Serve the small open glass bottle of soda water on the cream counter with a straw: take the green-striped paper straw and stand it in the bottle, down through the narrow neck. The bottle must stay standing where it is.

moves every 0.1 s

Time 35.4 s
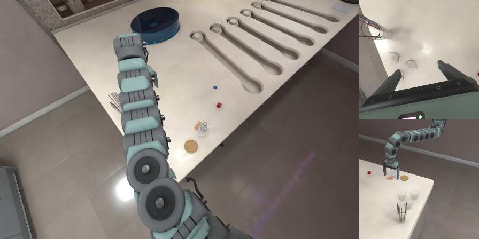C565 R454656370500600500576500565110e468577317

hold
B505500500
B518500500
B534500500
B545500500
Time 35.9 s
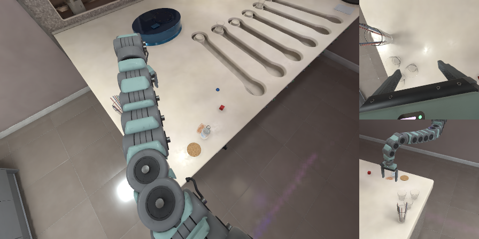C565 R454656370500600500576500565110e469577315

B550500500
B548500500
B538500500
B523500500
hold
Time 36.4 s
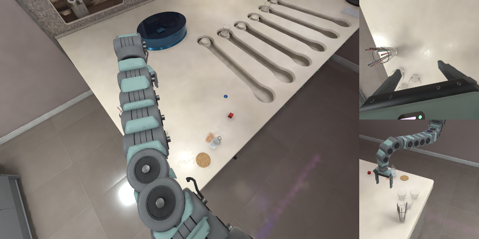C564 R454656370500600500576500565110e468577317

hold
hold
hold
hold
hold
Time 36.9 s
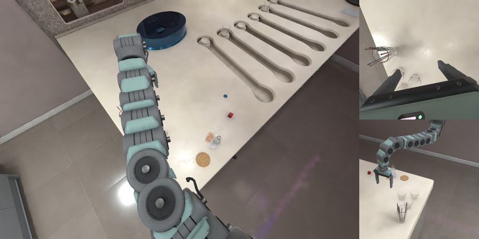C565 R454656370500600500576500565110e468577317

R497500500501499501460
R492500499501497503460e497490496
R485500498502493507460
R478498498503490510460
R475499496504489511460e498500487
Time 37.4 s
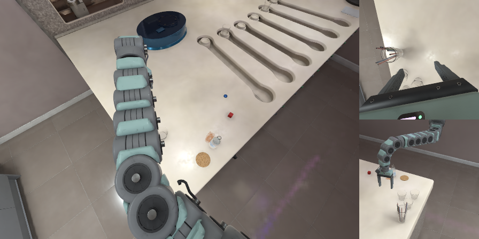C565 R447656369489599503568506573086e467574314

R473498497505489511460e499503488
R472499497505488511460e500501490
R471498498505488512460
R471499495504488512460
R473497497504488512466
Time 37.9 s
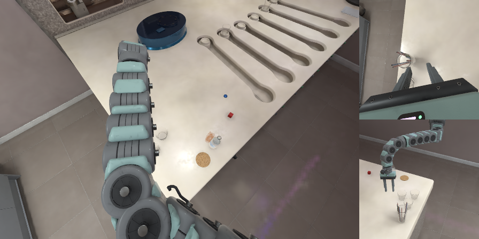C565 R431656367467594505548512587041e467573310

R476498496504488512500
R475497496505489513500
R474499495504489512500
R474498495504488512500
R475498496504488512500
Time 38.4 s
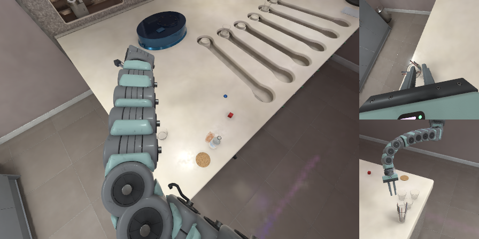C565 R417655364446584503524513596021e470572312

R475498495504488512500
R479498496504490511500
R483499496503492509500e500528498
R489499498502495505500e499525497
R494501498501497503500
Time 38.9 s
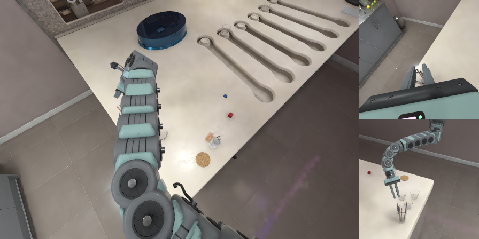C565 R408654363434575498508510599021e471582313

hold
hold
hold
R500506500500499500500
R499514499500498500500
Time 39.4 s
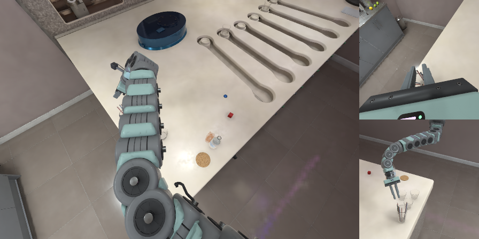C565 R407656362433574497507510599021e471583314

R499525499500497500500
R499534498500496500500
R500537498500495501500
R499531499500496501500
R500525499500498501500
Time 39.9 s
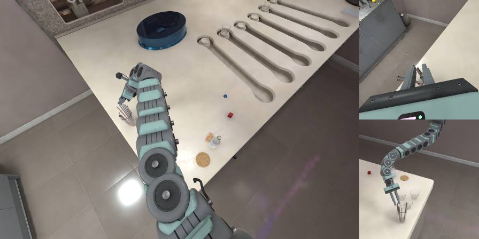C565 R407672362434574492499510599021e475598319

R499518498
R500513498
R500507500
R500503501
hold
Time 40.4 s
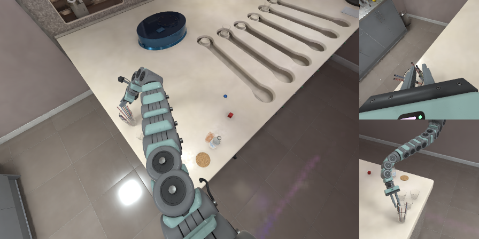C565 R407677361433574492499510599021e477604319

hold
hold
R500499501
R500499501500500500497
hold
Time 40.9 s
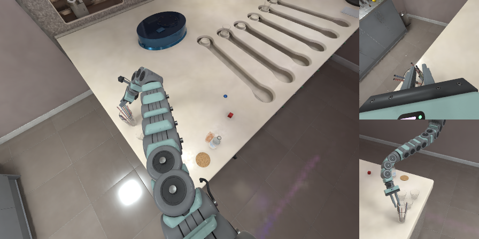C565 R407677361433574492499510599021e477603319

hold
hold
R500500500500500500497
hold
R500500500500500500497
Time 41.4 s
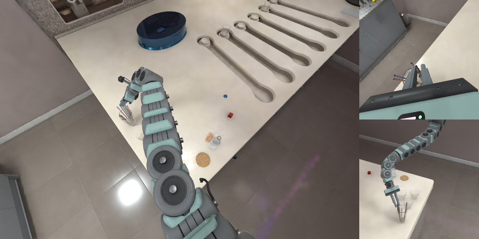C565 R407677361433574492499510599012e477603320

hold
R500500500500500500497
hold
R500500500500500500497
hold
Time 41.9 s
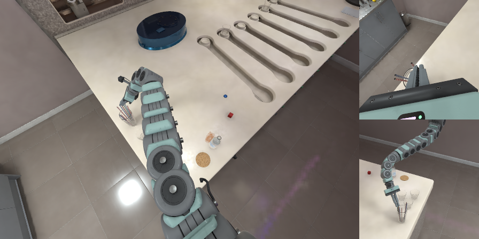C565 R407677361433574492499510599005e477603320

R500499500
R500495501
R500489501
R500482502500500500507e496485499
R499476502e495479499
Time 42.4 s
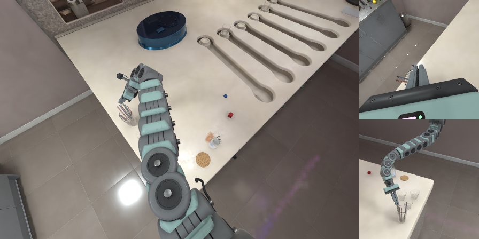C565 R407670362433574492499510599005e476600319

R500465503e495471500
R500454503e495465501
R499447505e497460501
R500446505e499459504
R500444504
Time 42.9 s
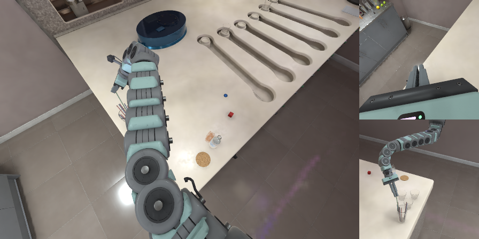C565 R407645364433574492499510599005e474581319

R500443507e503469505
R501453505
R500463502e504481505
R500474503
R500487501
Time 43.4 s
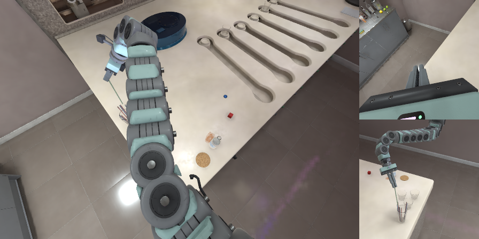C564 R407626366433574492499510599005e475569321

R501496500500500500500
hold
hold
hold
R506500497500501500500
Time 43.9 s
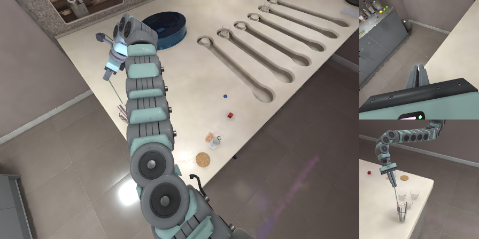C564 R407625366433574492499510600005e475568321

R515500494500502500500
R524502490500504500500
R530500488501505500500
R530501487500504499500
R524501490500503499500
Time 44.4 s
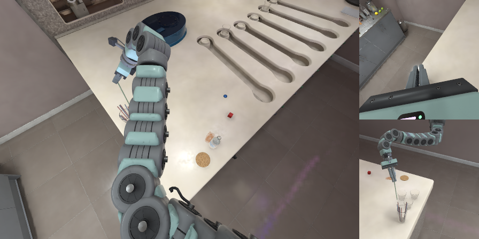C565 R421625361433574498507509599005e480576310

R517500493500502500500e511509490
R515499495500502500500e513512495
R516497499501503500500e522520498
R515500495500502500500e530527501
R514502491500501500500e531525500
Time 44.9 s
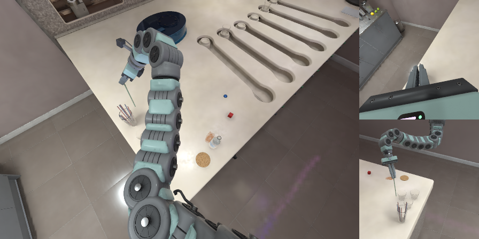C565 R430624358434575502512507599005e490584307

R518501490500502500500e537522500
R527499489500504501500e548521499
R535501487500504501500e556520497
R540501484500505501500e561517494
R547500482500506500500e567515492
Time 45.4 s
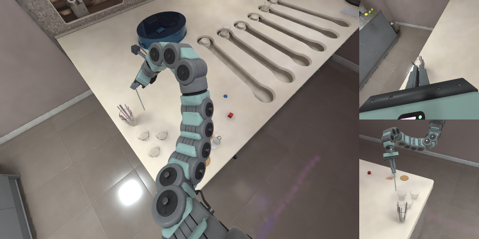C565 R446624351435575510521505598005e516595304

R551500480500507501500e568512489
R551499481500507502500e564511486
R551499481499507501500e557512487
R552499481500507501500
R553498482500507500500e552503476
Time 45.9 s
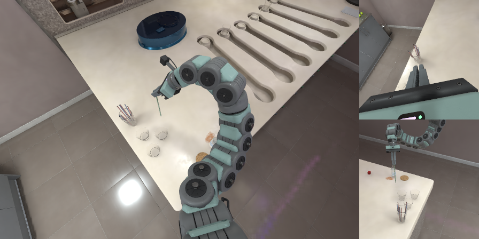C565 R473624340437575521535504594005e549600295

R553499482500507500500e550500470
R553498482501507500500
R553499481501507501500
R553498482501507500500
R553499482500507500500
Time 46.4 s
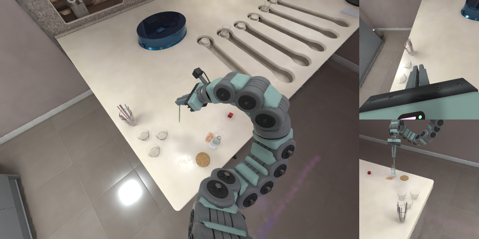C565 R501624330441575531548502588005e574600276

R553499481501507500500
R553499481501508500500
R554499481501508500500
R553499481501507500500
R554500481501508499500
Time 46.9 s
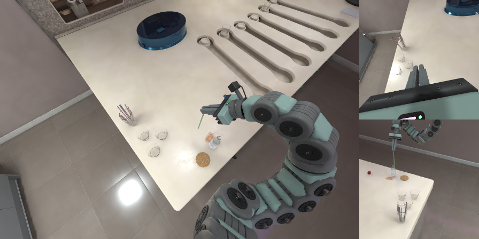C565 R529624319446574540560500580005e591600253

R554500481501508499500e521499456
R553502481501508499500
R553506481501508499500
R544513484501506499500
R531522489
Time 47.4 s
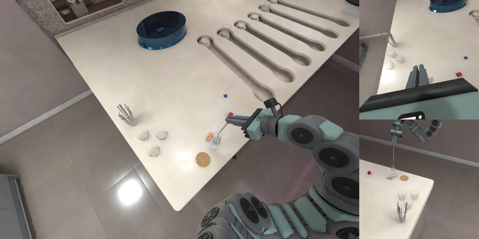C565 R555628310453574548570498572005e600603231

R518522494
R510513497
R505506499
hold
hold
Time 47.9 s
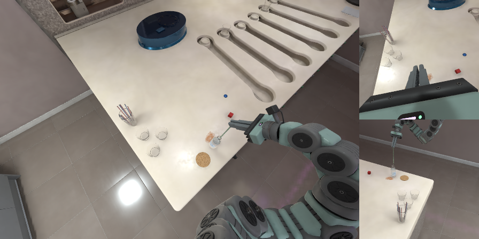C565 R558633308453574548570497571005e599608227

hold
R500503503
R501507505499500501500
R501511504
R501514502e494507496
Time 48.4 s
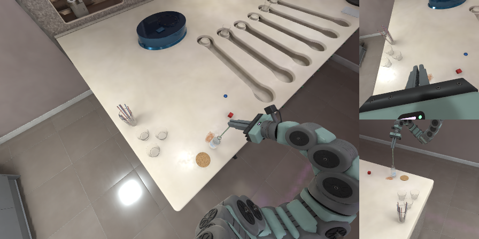C565 R559637310452574548570499572005e599611229

R500520500
R500526500
R500535500
R500542500
R500546499e485524489
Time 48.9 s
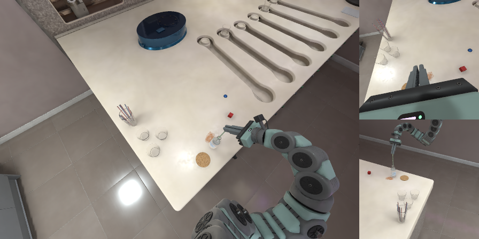C565 R559655310452573548570499572005e593621225

R500547499
R501543500
R501537499
R501528499e490518497
R501520500e491517499
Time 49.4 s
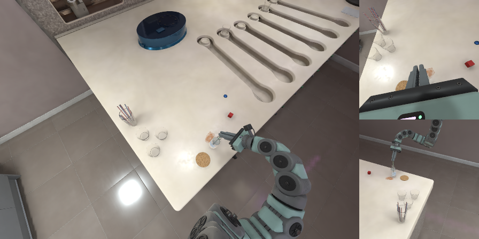C565 R559675310452574548570499572005e587634222

R500512500e494512500
R500506500
R501503500
hold
hold
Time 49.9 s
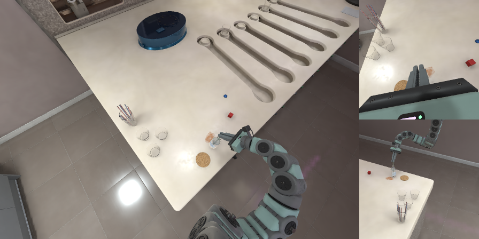C565 R559678310452574548570499571005e585637222

hold
R500500500500500500525
hold
hold
hold
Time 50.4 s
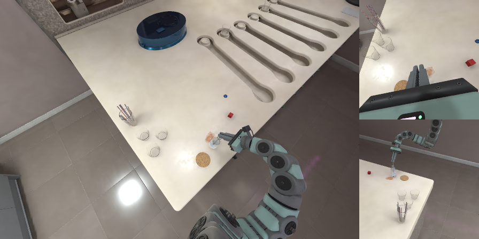C565 R559678310452574548570499571007e585637222

hold
hold
hold
hold
R500497499
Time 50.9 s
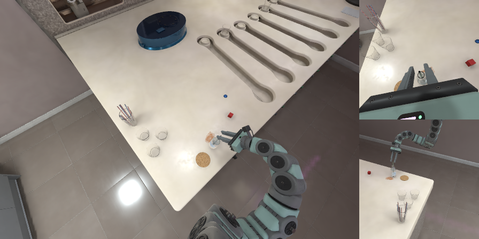C565 R559677310452574548570499571030e585637222

R501491498
R504482496500500500540
R506474494500500500540
R509468492500500500540
R512464488500500500540e516474492
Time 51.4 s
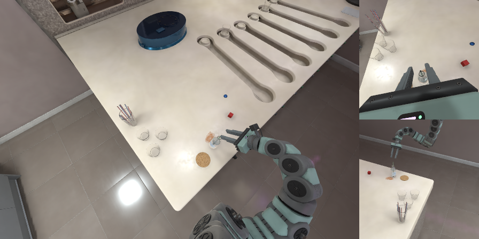C565 R562665307453574548570498571041e589631221

R514464487500500501540e517469488
R512470487500499501540e515475491
R508478491500499501540
R505487495500499501540
R502494498500500501538
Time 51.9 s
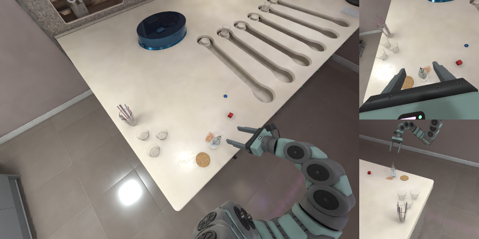C565 R567653302453574548570498572086e595621217

hold
R500500500500500500500
hold
hold
hold
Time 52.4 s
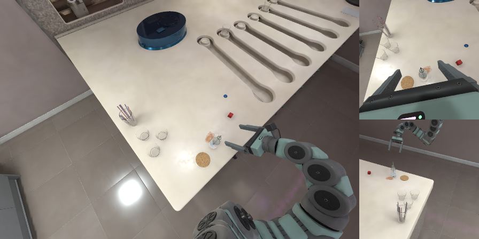C565 R567652302453574548570498571110e595621217

hold
hold
hold
hold
hold
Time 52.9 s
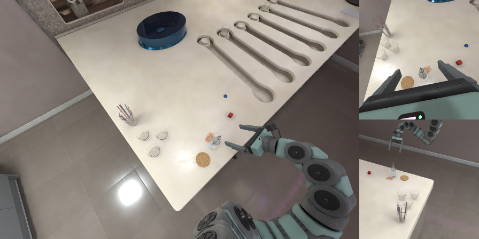C565 R567652302453574548570498571110e595621217

done
